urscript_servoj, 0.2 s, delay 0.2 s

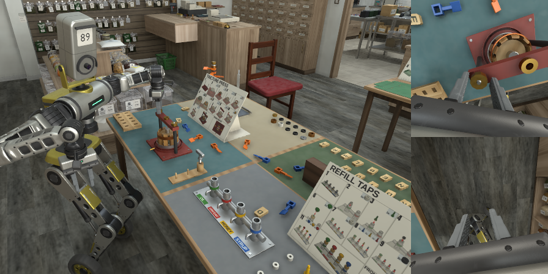R joints 127 90 -109 115 -82 107 -116, 326 -419 183, 0 0 -100, -62 -79 0, 38. L joints 89 67 -66 132 -75 107 -97, 308 244 185, 0 0 -100, 28 -96 0, 41. Torso joints 347. Base. Camera 960 -1083 817, -25 84 -48, 96 29 0
servoj([2.2197, 1.5694, -1.9017, 1.9992, -1.4383, 1.8593, -2.0258]) # right
rq_move(166) # right
servoj([1.5465, 1.1649, -1.1559, 2.3032, -1.3080, 1.8703, -1.6844]) # left
rq_move(159) # left
set_torso([0.347])
set_base([0.000, 0.000, 0.0000])

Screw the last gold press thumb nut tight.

servoj([2.2189, 1.5701, -1.9024, 1.9997, -1.4389, 1.8583, -2.0261]) # right
servoj([1.5596, 1.1714, -1.1761, 2.3012, -1.3075, 1.8607, -0.8346]) # left
